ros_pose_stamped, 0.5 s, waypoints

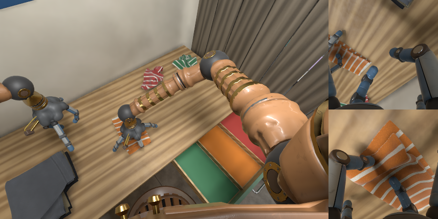R 512 46 838, 0 0 -100, 95 31 0, 51, tips 0 -38 176, 137 0 165, 0 33 174, -137 0 165. L 581 342 1039, 4 -8 -100, -21 97 -8, 44, tips 0 32 179, 146 0 157, 0 -31 179, -146 0 157. Base. Head -15 57. Camera 105 -15 1737, 52 -14 -84, -26 -97 0
right_pose: {position: {x: 0.5119, y: 0.0459, z: 0.8376}, orientation: {x: 0.586, y: 0.811, z: -0.001, w: 0.001}}
right_gripper: {position: 0.0512}
right_thumb: {thumb_x: 0.0000, thumb_y: -0.0381, thumb_z: 0.1757}
right_index: {index_x: 0.1365, index_y: 0.0000, index_z: 0.1652}
right_middle: {middle_x: -0.0002, middle_y: 0.0327, middle_z: 0.1742}
right_ring: {ring_x: -0.1367, ring_y: 0.0000, ring_z: 0.1650}
left_pose: {position: {x: 0.5814, y: 0.3418, z: 1.0394}, orientation: {x: -0.104, y: 0.994, z: -0.040, w: 0.014}}
left_gripper: {position: 0.0438}
left_thumb: {thumb_x: 0.0000, thumb_y: 0.0320, thumb_z: 0.1791}
left_index: {index_x: 0.1461, index_y: 0.0001, index_z: 0.1573}
left_middle: {middle_x: -0.0002, middle_y: -0.0314, middle_z: 0.1786}
left_ring: {ring_x: -0.1457, ring_y: -0.0002, ring_z: 0.1575}
base: {forward: 0.0000, left: 0.0000, turn_left: 0.000}
head: {pan: -0.261, tilt: 0.995}

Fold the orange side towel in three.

right_pose: {position: {x: 0.5110, y: 0.0456, z: 0.8460}, orientation: {x: 0.586, y: 0.811, z: -0.001, w: 0.001}}
right_gripper: {position: 0.0756}
right_thumb: {thumb_x: 0.0000, thumb_y: -0.0491, thumb_z: 0.1809}
right_index: {index_x: 0.1465, index_y: 0.0000, index_z: 0.1572}
right_middle: {middle_x: -0.0002, middle_y: 0.0459, middle_z: 0.1793}
right_ring: {ring_x: -0.1462, ring_y: 0.0000, ring_z: 0.1572}
left_pose: {position: {x: 0.5815, y: 0.3420, z: 1.0394}, orientation: {x: -0.104, y: 0.994, z: -0.040, w: 0.014}}
left_gripper: {position: 0.0440}
left_thumb: {thumb_x: 0.0000, thumb_y: 0.0321, thumb_z: 0.1791}
left_index: {index_x: 0.1459, index_y: 0.0001, index_z: 0.1576}
left_middle: {middle_x: -0.0002, middle_y: -0.0316, middle_z: 0.1785}
left_ring: {ring_x: -0.1458, ring_y: -0.0002, ring_z: 0.1574}
base: {forward: 0.0000, left: -0.0001, turn_left: 0.000}
